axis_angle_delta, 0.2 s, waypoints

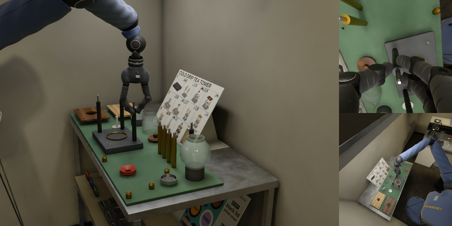R 718 -129 182, -4 1 -100, -99 12 4, 3, tips 0 -15 176, 15 11 178, -15 10 178. Base. Camera 482 -1605 643, 24 92 -31, 97 -25 1

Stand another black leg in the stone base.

position: 0.0 -0.2 0.0; rotation: -0.03 -0.01 -1.00 9.5; gripper: 0.0; thumb: 0.0 1.2 -0.5; index: 0.0 -0.8 -0.4; middle: 0.0 -1.0 -0.4
base: 0.0 0.0 0.0
